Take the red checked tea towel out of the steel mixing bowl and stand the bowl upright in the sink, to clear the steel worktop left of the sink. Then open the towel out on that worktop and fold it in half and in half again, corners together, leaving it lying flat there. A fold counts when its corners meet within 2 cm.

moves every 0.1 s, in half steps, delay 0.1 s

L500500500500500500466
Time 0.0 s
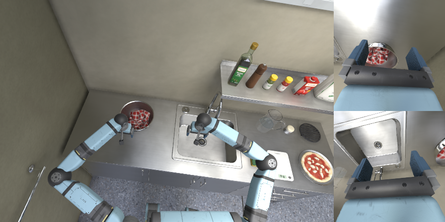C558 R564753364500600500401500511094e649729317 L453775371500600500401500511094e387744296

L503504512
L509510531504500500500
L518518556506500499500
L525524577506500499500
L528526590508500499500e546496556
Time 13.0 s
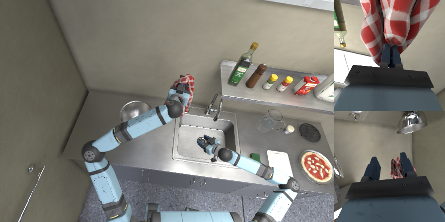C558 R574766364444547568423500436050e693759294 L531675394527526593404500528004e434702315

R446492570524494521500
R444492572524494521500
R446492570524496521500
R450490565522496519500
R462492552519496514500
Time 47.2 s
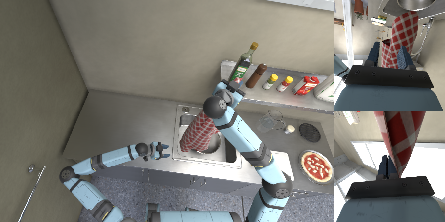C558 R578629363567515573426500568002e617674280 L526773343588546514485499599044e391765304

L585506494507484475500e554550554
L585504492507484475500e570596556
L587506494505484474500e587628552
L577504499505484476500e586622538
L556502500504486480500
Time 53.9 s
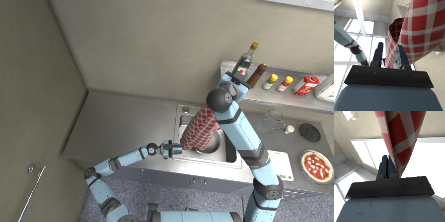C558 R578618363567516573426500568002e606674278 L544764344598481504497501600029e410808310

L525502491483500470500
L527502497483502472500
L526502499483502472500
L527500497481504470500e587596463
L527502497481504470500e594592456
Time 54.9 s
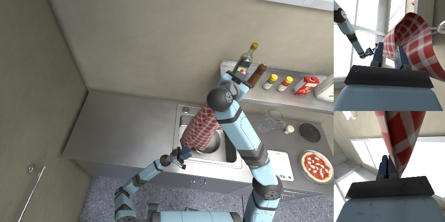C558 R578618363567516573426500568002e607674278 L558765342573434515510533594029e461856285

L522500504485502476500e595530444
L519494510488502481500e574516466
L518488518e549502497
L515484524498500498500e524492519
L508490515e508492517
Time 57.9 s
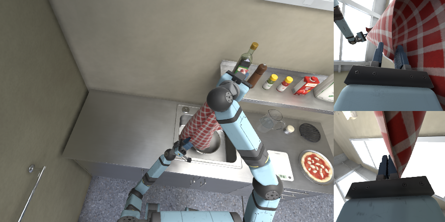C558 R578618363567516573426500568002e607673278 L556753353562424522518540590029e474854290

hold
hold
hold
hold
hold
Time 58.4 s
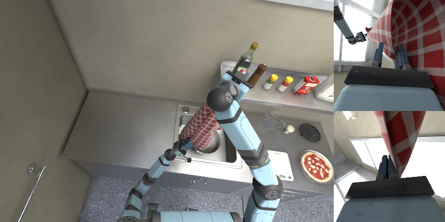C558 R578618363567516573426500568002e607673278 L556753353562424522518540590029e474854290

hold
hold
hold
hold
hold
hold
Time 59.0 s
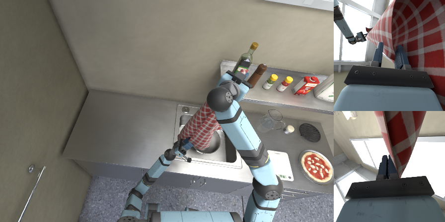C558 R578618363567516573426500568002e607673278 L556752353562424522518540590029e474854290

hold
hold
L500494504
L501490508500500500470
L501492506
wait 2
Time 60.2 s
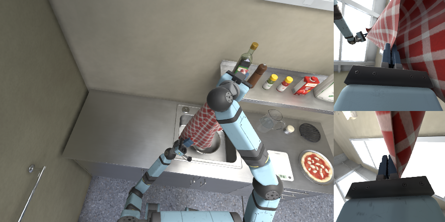C558 R578618363567516573426500568002e607673278 L556751354562424522518540590002e474853292

hold
hold
hold
hold
hold
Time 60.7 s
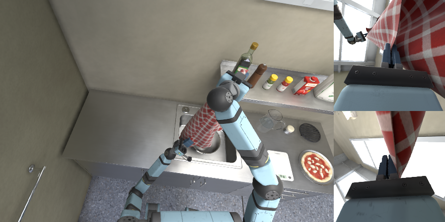C558 R578618363567516573426500568002e607673278 L556751354562424522518540590002e474853292

hold
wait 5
R493510493 L485488490504494498500
R485522486 L470474479511488495500
R482526484500498500500 L453460467515482494500e495506491
R480530484496494500500 L440450461519476494500e487504494
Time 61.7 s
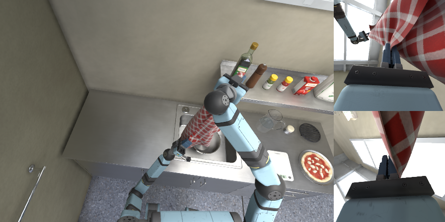C558 R576621361567515573426500567002e609673278 L552747351559422522513535593002e474854291

R473538487494488497500 L429452468520472498500e468498502
R469544488492484495500 L420458481520472502500e444490512
R465548490491484493500 L412464498519474510500
R463548492489482493500 L404470513516474518500
R461548492489482493500 L397474521514472520500
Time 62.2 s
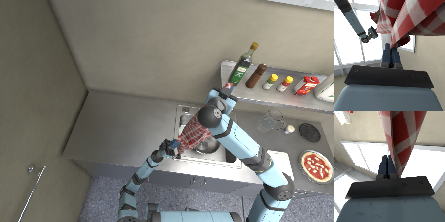C558 R568633357557517580418508557002e617673278 L530735346557421522487518598002e459851294

R463548492491482493500 L399476521514472520500
R465548490491480493500 L401478521514472520500e382450493
R465548490491480493500 L399476523514472520500e391450484
R463546490491480495500 L399476523514472520500e404454477
R463548492489480493500 L399478523514472520500e417458472
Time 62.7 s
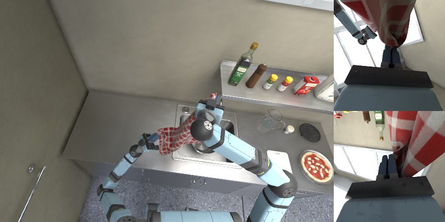C558 R557646355543521588410518540002e623675281 L502729352565430528460500592002e424837294

R463548492489482493500 L399478525514472520500e429462470
R463548490491482493500 L399476525514474520500e439464471
R463548490491480493500 L399476525514474520500e447466472
R465550490491480493500 L399476523514472520500e453470473
R467550488491480493500 L399478525512472519500e461472475
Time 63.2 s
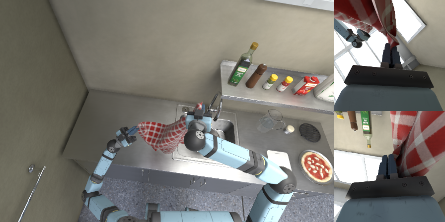C558 R547660352528526592406528521002e626678284 L473723358570439537440478577002e405826286

R467552488491482491500 L399478525512472517500e466474480
R467554488491482489500 L399476525514472518500e470474484
R465554486491482487500 L397476525514472520500e473474489
R468556484491484487500 L397478523514472522500e477474489
R470558484493484487500 L399478519514472520500e477474487
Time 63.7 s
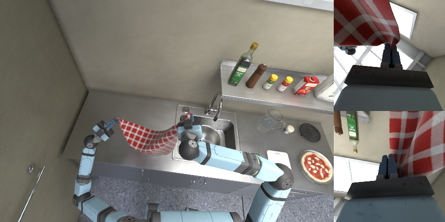C558 R537676348514532594408540501002e627682289 L442716365569448549428455553002e394817280

R470558484494484485500 L400480509508470515500
R472558485494484485500 L401484499503468512500
R472558483494484485500 L403488487499466510500e460474445
R472560483494484485500 L406490479497464508500e459474433
R470558482494484485500 L408490476495464508500e465476434
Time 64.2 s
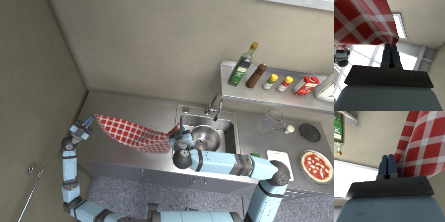C558 R528693343505536593416552485002e626685293 L414712364557454568422445529002e385810268

R472558483494486485500 L408492476495464506500e473480439
R474558485494486485500 L406492475497464506500e478484445
R474554485494484485500 L406492475495464506500
R475546487495486487500 L408492476495464506500
R481540488497490492500 L412492474497466506500
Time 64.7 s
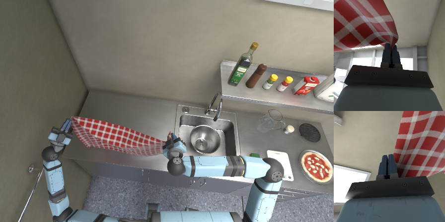C558 R522707339498540592426561472002e623687296 L391710357536460584420441506002e380806256

R485534490497492492500 L430494480497474506500
R487526492497492494500 L451496486498482504500
R492514495 L477498493498490502500
R500504498498498498500 L494500499500496500500
R502500500
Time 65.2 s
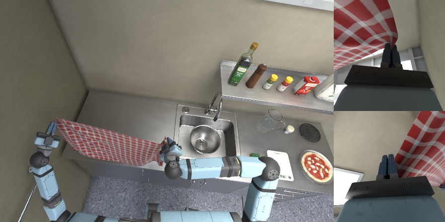C558 R518714337494542591431564466002e621689298 L377709353522463590422438494002e379805252

R500500502500500500500
R500500500
hold
hold
hold
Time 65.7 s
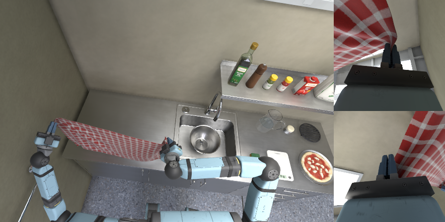C558 R518714337495542590431564466002e621689298 L377709353522463590422438493002e379806252

hold
R504500500 L496500500
R508500499 L492498501
R510500499 L490498501
R512500499 L490500501
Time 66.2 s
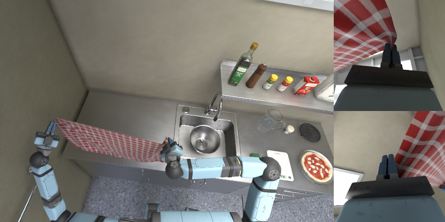C558 R520714337495542590431564466002e622689298 L376709353522463590422438493002e379805252

R512500497 L490500501
R512500497 L490500501e496494496
R512500497 L490498501500498500500e496494496
R512498499 L488498501e498496500
R496498502 L504500500
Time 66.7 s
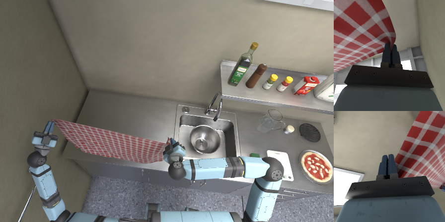C558 R523714337495542590432564466002e625689298 L374708354522463590422438493002e378805252

hold
L498502500
L498500500500500500500
hold
hold
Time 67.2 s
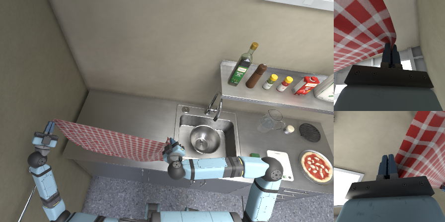C558 R522714337495542590431564466002e624689298 L375709353522463590422438494002e378805252

hold
hold
hold
hold
L498500500
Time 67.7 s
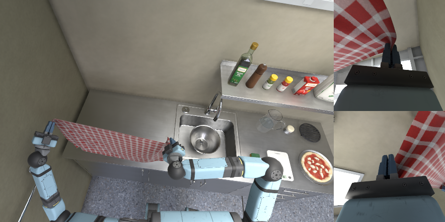C558 R522714337495542590431564466002e624689298 L375709353522463590422438494002e378805252

hold
hold
hold
hold
hold
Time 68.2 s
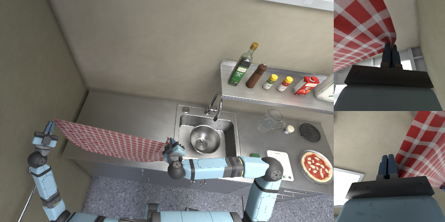C558 R522714337495542590431564466002e624689298 L375709353522463590422438494002e378805252

hold
hold
hold
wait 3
R500500496 L498500498
R498504478 L498504480500498500500
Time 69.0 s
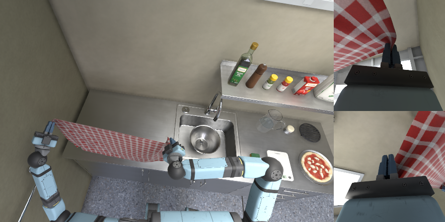C558 R522714337495542590431564466002e624689298 L375709353522463590422438494002e378805252

R497510457 L499512458
R494516443 L496520443
R495526439 L497530439
R496546449 L497548451496498502500
R498562466 L498566468491498505500e528548469
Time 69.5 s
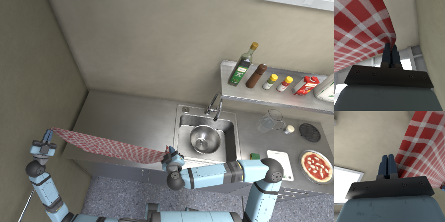C558 R521719324495542591431564466002e621687296 L374714341522463590422438493002e384817248

R500572484 L500576484489498507500e526544467
R500578496 L500582498487498507500
R501578510 L500582514487498507500
R503574527 L501580528487496507500
R507570547498496500500 L504576551487490507500
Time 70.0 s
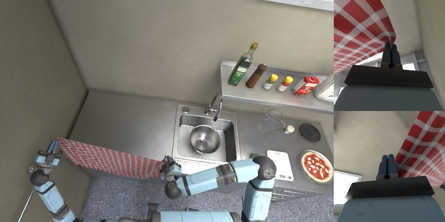C558 R520739322495542591431564466002e617693301 L374735340522474594426433499002e391828241

R509564565498494498500 L506566569489484509500e501500488
R509558578496494498500 L507560577491484509500e494492495
R509554580496494498500 L507558579491484509500e489488505
R509554580498494498500 L507556581491484509500e489486511
R511552582498494498500 L507554581493484509500
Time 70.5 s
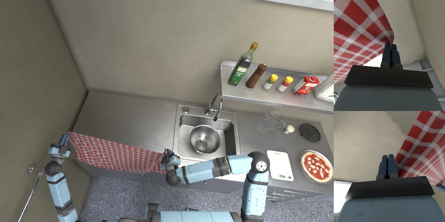C558 R522756341492545589435565461002e620704310 L376753359511485598432427496002e390826242

R511552582496494498500 L507556581491482509500
R511554582496494498500 L507556581491482509500
R511554582498494498500 L507556579489486509500
R511554582500494498500 L507558579487488511500
R511554580500494496500 L507560579482490514500e504494555
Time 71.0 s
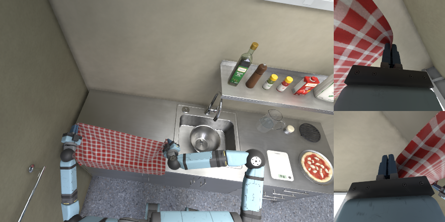C558 R524770361489547588438566457002e623713315 L378767379499493600438422494002e389824249

R513554580499492494500 L507560577478492516500e502488555
R511556580499492494500 L505560577478492516500e502484557
R511556580501492494500 L505562577478494516500e505486559
R511556580501492492500 L505562577476494515500e513488564
R513554580501492492500 L505562577476494517500e518490568
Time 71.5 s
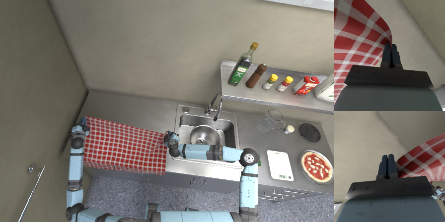C558 R527786383486548587445569453002e623725321 L381784401492511599450414506002e390821264

R511554580501492494500 L507562577478494518500
R511556580501494494500 L507562577478492516500
R513556580501494494500 L505560577478492516500
R513556580501492494500 L506560575476494515500
R513556580501492492500 L506560575476494515500
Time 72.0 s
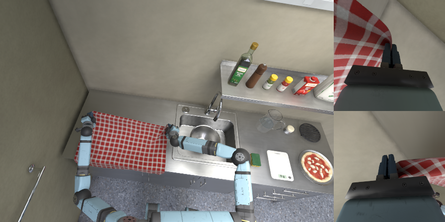C558 R529801404484549586453572450002e618737325 L383802422484530594462410522002e397818284

R511552580501494494500 L506558575478494516500
R510548572499494494500 L505552567485494512500
R511542564498494496500 L505544559489494507500
R512536558500494498500 L504540553492494503500
R510534555500496498500 L504538553494496501500
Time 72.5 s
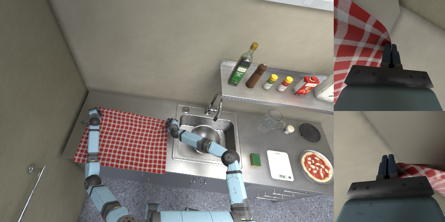C558 R531816424482551584460574446002e610751327 L385817442475544587471412536002e409814304

R510536555498496496500 L504540553496496500500
R510536555498496496500 L504538553496494500500
R510530551498496498500 L505534547496494500500
R509524541 L506526537
R507510523 L502514518
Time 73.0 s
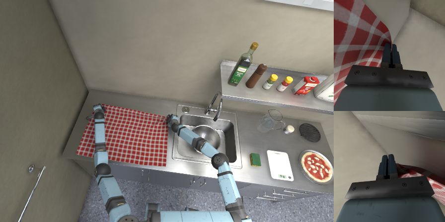C558 R533826439480553582465574443002e599765327 L386827456472548583469413539002e423806320

R505500509 L499504506
hold
hold
hold
R499482490e510466503 L494488483500500500500
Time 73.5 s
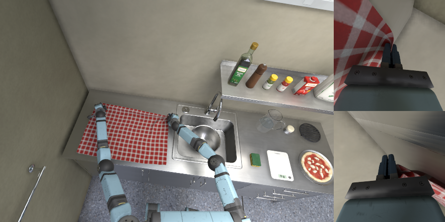C558 R533828441480553582465575444002e596769326 L387829459472548583469414539002e426803324

R497466473500504500500e523442507 L490470465502502498500
R495450455500508500500 L484454446504504496500
R492440447500510502500 L483444436505504494500
R492436445500510502500 L486442432505506494500
R490436443500510502500 L484440430505506494500e439520433
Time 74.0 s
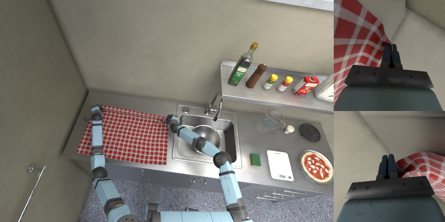C558 R531817431485553584461574446002e603751327 L384819447475546585467414538002e411812308

R491436439500510502500 L484438430505506494500e445512435
R489438436500512502500 L484438430504506496500e445504435
R489442434498512500500 L484440428504506496500
R488450430498512500500 L484444426505506494500
R488462424498514498500 L483452422503508494500
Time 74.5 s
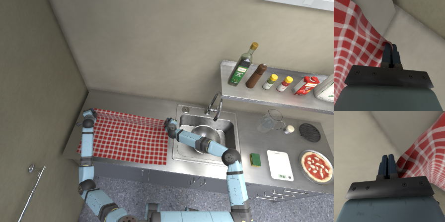C558 R528801413493553584455574450002e607733323 L380803427482543588465413535002e396813289

R489474420496514496500 L483464416500508496500
R489484416495514493500 L482476411496510498500e447480414
R490496414495516491500 L484488410494512499500e450476412
R491508416495516489500 L484500410492512499500e454476408
R491516420495514489500e482498496 L486510410490512499500e466484412
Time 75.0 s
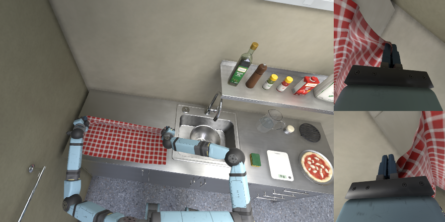C558 R525797393506556583452574453002e604724320 L375796406490545589465415539002e385809271

R492524425495510491500e493518507 L490520414490512499500
R496534431495508491500e487518507 L491530422492510501500
R495540437493506491500e478514502 L492540431492508501500
R494544443493504491500e478516502 L493548437492508501500
R496550447493502491500e490542513 L494552443492508501500
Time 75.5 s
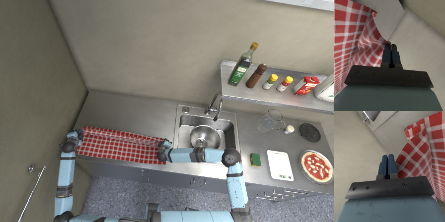C558 R523804372519559579455576454002e599726320 L372802384498551586468418548002e381810249

R498552449495502491500e492550515 L496554445492508501500
R499552452495502491500e488550513 L498556447492508501500
R495550453495502491500e494558513 L496556449492506501500
R497542459495502493500e495552511 L495548455494506499500
R499534470496502496500 L498536466494506499500
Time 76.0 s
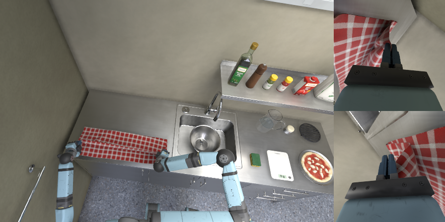C558 R522819357526561575461577450002e596742324 L370819368504557582472422556002e385819234

R500518484498500498500 L502518482
hold
L502500498500500502500
hold
hold
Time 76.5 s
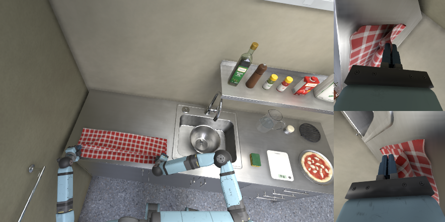C558 R522823354527562574462577449002e595743324 L370822364506558581473423558002e386820232

hold
hold
R502486514502500502500 L500484514502498500500
R503472530504498504500 L503466530504496500500
R505460545505498509500 L507450545504494500500
R506452555507498511500 L510440555506494501500
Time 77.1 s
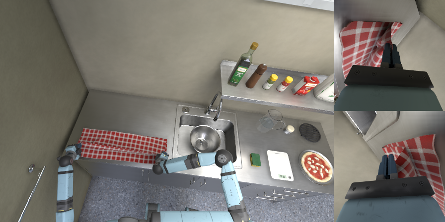C558 R522818358525561575461577450002e598740324 L370818369504557582472422556002e384817237

R507446563507498511500 L509434561508492501500
R507444565509496511500 L507434563508492499500
R508446567509496511500 L509436565508492499500
R508450569507496509500 L510440568508492501500
R508454573505494509500 L510446574508492501500e494464568
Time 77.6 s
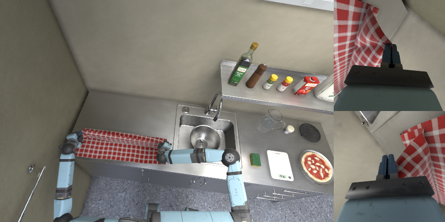C558 R523805374518558579455576454002e604735324 L373801385499552586469419549002e380808250

R508458575505492509500 L511454578508492501500e504476575
R509466578505490507500 L513464582508492501500e515490580
R511476578506490505500 L513472584508492501500e529504586
R509488578506490505500 L513486584508494499500
R510500576503492506500 L513502580506494501500
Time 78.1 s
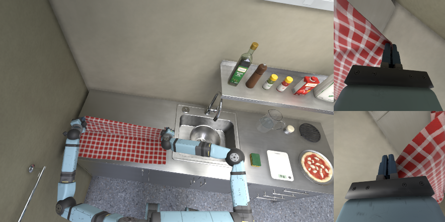C558 R526795395508556583453575454002e610734324 L376790406492546589466415541002e382803271

R510514572504494504500 L514516576504494500500
R511522566504496502500 L512526572
R509530559502496502500 L510532568502498500500
R508532557502496502500 L511534562502496500500
R507530549502498504500 L510528551
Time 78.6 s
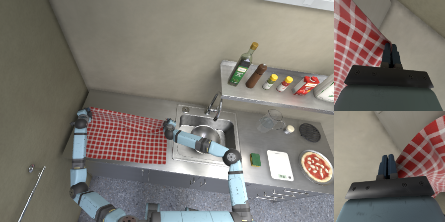C558 R528800415502554584453575453002e607744326 L379795428489543590464414537002e396807294

R506520533 L506520537502498502500
R500504500 L500502502
R495486469500500498500e512488499 L494486467500500500500
R494472445500502498500 L490474443500502500500
R493470437498504498500 L488472432498502500500
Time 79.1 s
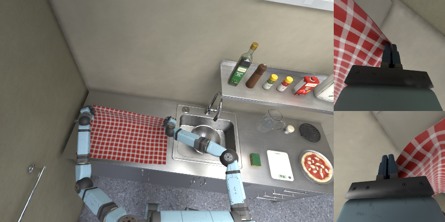C558 R528802418501553585453575453002e608746326 L380797432488542590464414536002e397808295

R492480433 L488476428498504500500
R490490428498504498500 L488484426498504500500e456490429
R492502429497506494500 L488498426498504500500e458490425
R494516431495506491500 L488512426496504500500e461486421
R493530435495506491500 L488526430494506499500e467486422
